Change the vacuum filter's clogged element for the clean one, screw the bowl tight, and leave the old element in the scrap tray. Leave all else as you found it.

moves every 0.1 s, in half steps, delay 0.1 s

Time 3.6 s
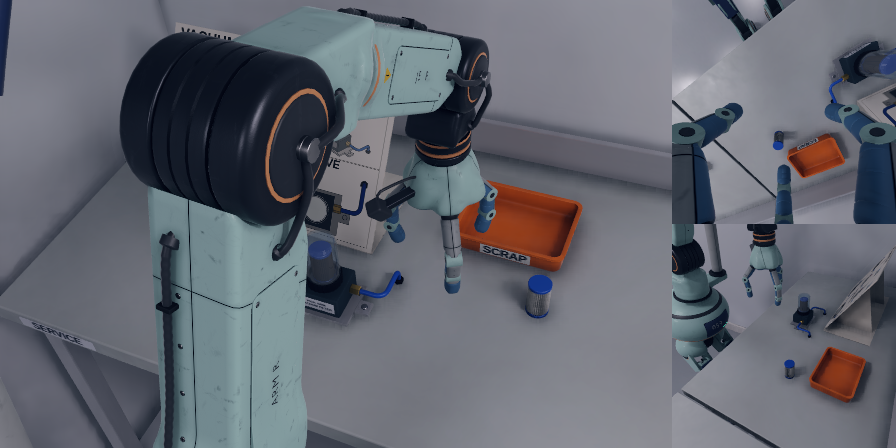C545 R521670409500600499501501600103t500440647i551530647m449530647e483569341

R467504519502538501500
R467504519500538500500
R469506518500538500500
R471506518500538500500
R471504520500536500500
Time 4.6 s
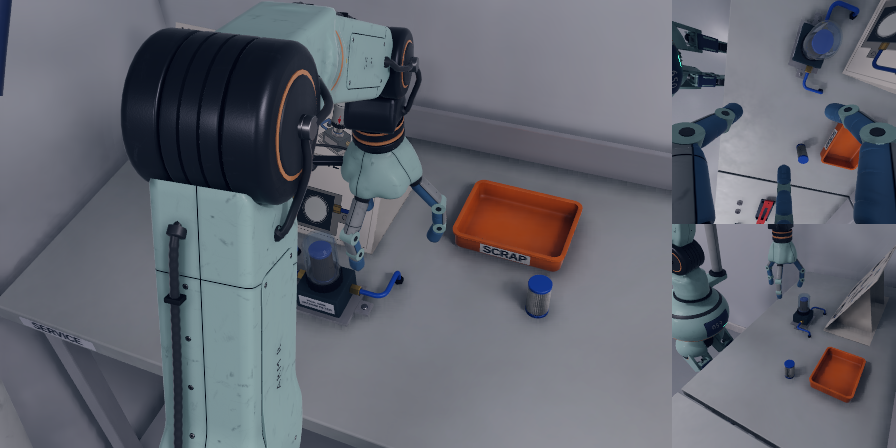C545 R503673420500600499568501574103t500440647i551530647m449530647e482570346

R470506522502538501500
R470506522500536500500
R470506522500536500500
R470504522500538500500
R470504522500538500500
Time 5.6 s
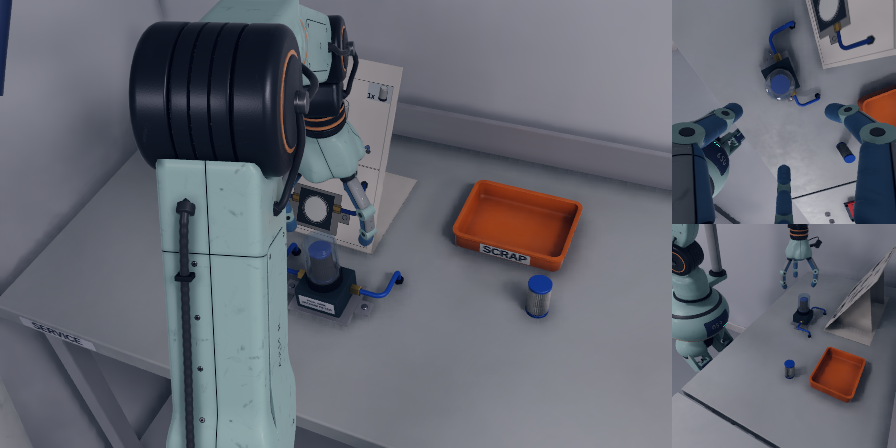C545 R487676432501600500599500511103t500440647i551530647m449530647e479573355

R495500503
R499500497499502502500
R500500500
R502500501500500500500
R500502500500502500500
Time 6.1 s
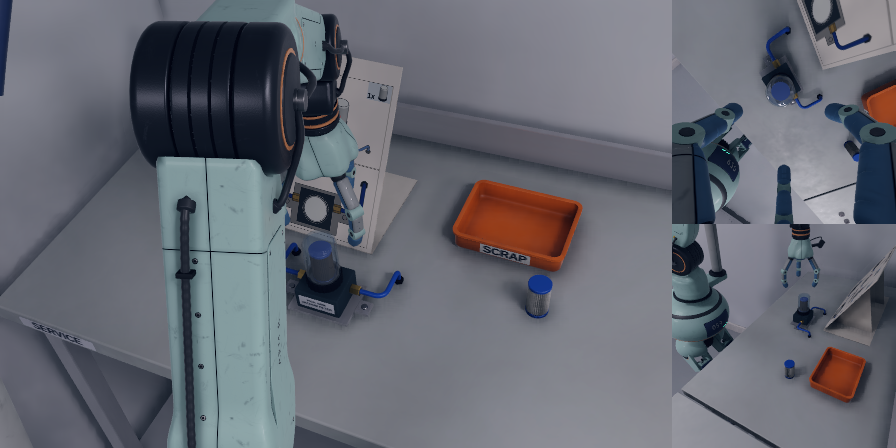C545 R486676432500600500600500508103t500440647i551530647m449530647e479573355

R499506502500516500500
R498510506500530500500
R496514505500536500500
R496514505500536500500
R497512503500536500500
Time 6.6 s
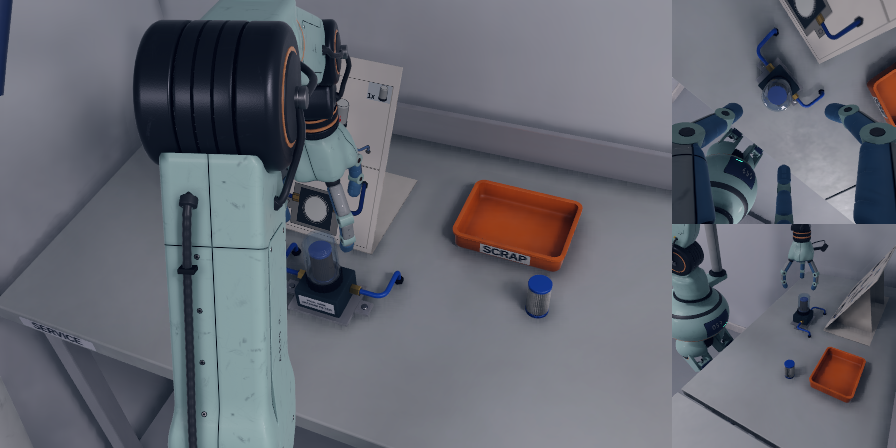C545 R486678433500600500598500482103t500440647i551530647m449530647e479574357

R497512503500536500500
R494514505500538500500
R494514505500538500500
R496512505501536498500
R496512505501536498500
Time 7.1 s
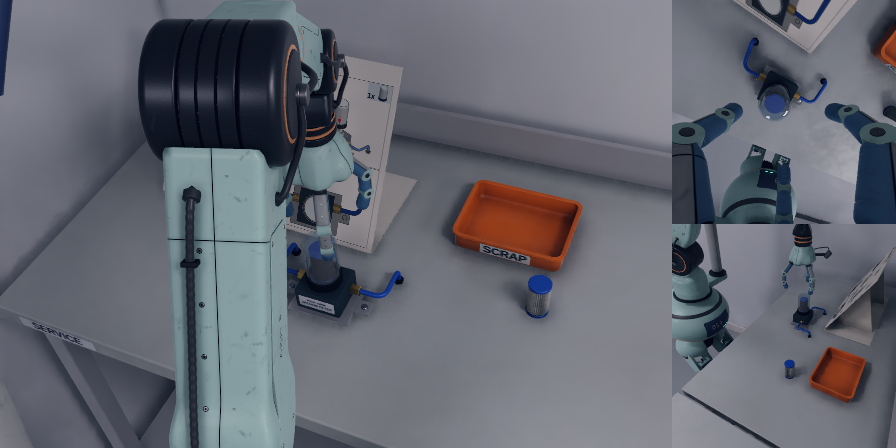C545 R485682434500600500586500449103t500440647i551530647m449530647e479575360

R494512505500536500500
R496512505500538500500
R496514505502538501500
R496514505502536501500
R496512505500536500500
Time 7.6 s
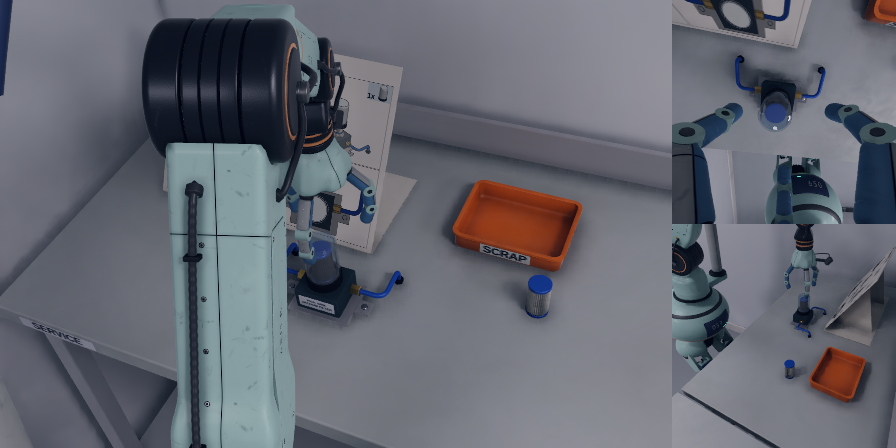C545 R483686436500600500562500422103t500440647i551530647m449530647e479577362

R496512507500536500500
R496514507500536500500
R496514507500538500500
R496516507500538500500
R496514505500534500500
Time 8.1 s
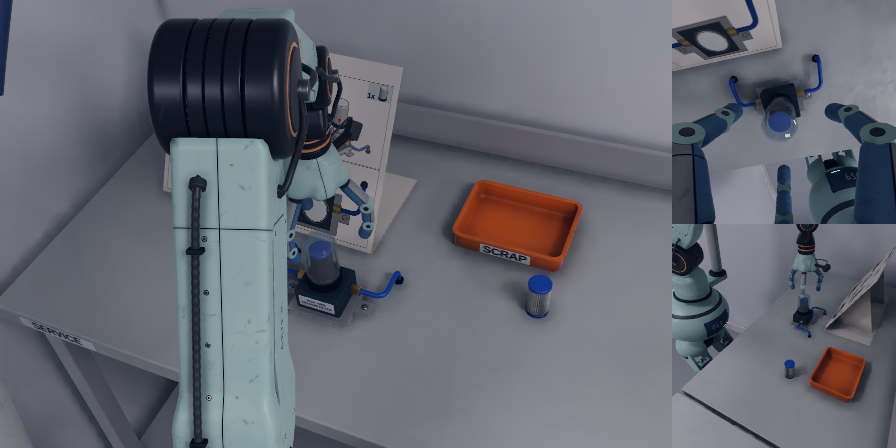C545 R482689438500600500531500405103t500440647i551530647m449530647e479579366

R497510501500520500500
hold
R500500500
R500498500500500500500
R500502500
R499512497
